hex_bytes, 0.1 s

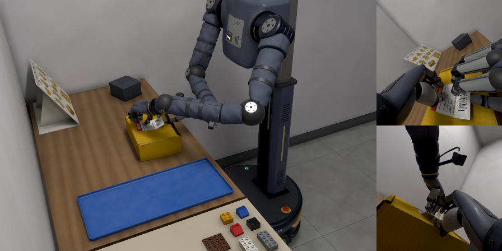R -147 830 1434, -90 42 -10, -42 -91 -4, 20, tips 15 30 124, 21 65 126, 4 64 125, -13 65 122, -28 66 109. L -227 833 1429, -26 93 27, 65 38 -66, 17, tips 16 -30 124, 21 -62 126, 4 -62 126, -12 -63 122, -28 -65 109. Base. Camera 1733, -3 52 85, 100 5 0

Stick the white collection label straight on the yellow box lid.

7CB78475E81F80C7EAB54800800800800800800800800800800800800800800800800800800800800800C59800800800800800800800800800800800800800800800800800800
